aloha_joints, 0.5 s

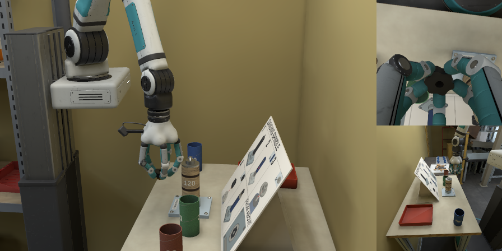R joints 50 27 131 -1 22 -84, 305 -292 160, -1 0 -100, 82 57 0, 31, tips 0 -22 146, 23 -7 146, 15 20 146, -13 19 146, -21 -6 145. Torso joints 861. Camera 393 -1379 619, -1 96 -29, 100 0 -2
[0.871, 0.478, 2.287, -0.009, 0.379, -1.466, 0.19, 0.000, -0.022, 0.146, 0.023, -0.007, 0.146, 0.015, 0.020, 0.146, -0.013, 0.019, 0.146, -0.021, -0.006, 0.145, 0.861]

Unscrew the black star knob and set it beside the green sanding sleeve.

[0.921, 0.597, 2.252, -0.012, 0.292, -1.138, 0.10, 0.000, -0.013, 0.142, 0.008, 0.002, 0.137, 0.007, 0.004, 0.137, -0.004, 0.008, 0.139, -0.012, -0.003, 0.141, 0.861]
